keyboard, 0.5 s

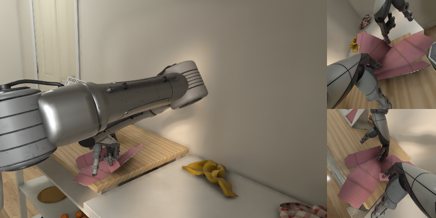R -199 476 860, -5 99 -13, 38 14 91, 71, tips 9 -10 133, 17 106 135, 7 47 80, -11 43 71. L -248 501 1039, -13 99 6, -92 -14 37, 104, tips 9 10 133, 25 -110 136, 6 -116 135, -12 -113 131. Base. Camera 527, 2 27 96, 100 -6 0

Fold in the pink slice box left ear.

R> a49 r33 s13 i1 l4 z3 index 0 6 -1 L> middle 0 3 1
